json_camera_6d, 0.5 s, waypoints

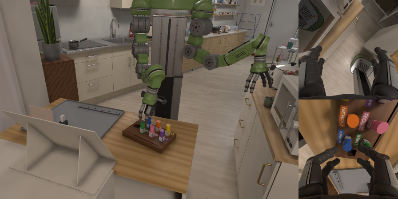R -17 89 1122, -20 85 48, -37 39 -85, 48, tips 18 -32 147, 18 32 147, -18 31 146, -18 -32 147. L 622 -66 1157, 10 95 29, -91 21 -36, 126, tips 18 74 147, 18 -74 147, -18 -74 147, -18 74 147. Base. Camera 672, 4 -90 -43
{"right": {"position": [-0.017, 0.089, 1.122], "rotation": [0.908, 0.348, -0.235, -0.368, 0.386, -0.846], "gripper": 0.048, "thumb": [0.018, -0.032, 0.147], "index": [0.018, 0.032, 0.147], "middle": [-0.018, 0.031, 0.146], "ring": [-0.018, -0.032, 0.147]}, "left": {"position": [0.622, -0.066, 1.157], "rotation": [0.403, 0.225, -0.887, -0.910, 0.205, -0.361], "gripper": 0.126, "thumb": [0.018, 0.074, 0.147], "index": [0.018, -0.074, 0.147], "middle": [-0.018, -0.074, 0.147], "ring": [-0.018, 0.074, 0.147]}, "base": [0.000, 0.000, 0.000]}

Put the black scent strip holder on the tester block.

{"right": {"position": [-0.056, 0.055, 1.100], "rotation": [0.942, 0.035, 0.333, 0.274, 0.489, -0.828], "gripper": 0.049, "thumb": [0.018, -0.033, 0.147], "index": [0.018, 0.032, 0.147], "middle": [-0.018, 0.032, 0.146], "ring": [-0.018, -0.032, 0.147]}, "left": {"position": [0.622, -0.066, 1.157], "rotation": [0.402, 0.225, -0.887, -0.910, 0.207, -0.360], "gripper": 0.126, "thumb": [0.018, 0.074, 0.147], "index": [0.018, -0.074, 0.147], "middle": [-0.018, -0.074, 0.147], "ring": [-0.018, 0.074, 0.147]}, "base": [0.000, 0.000, 0.000]}
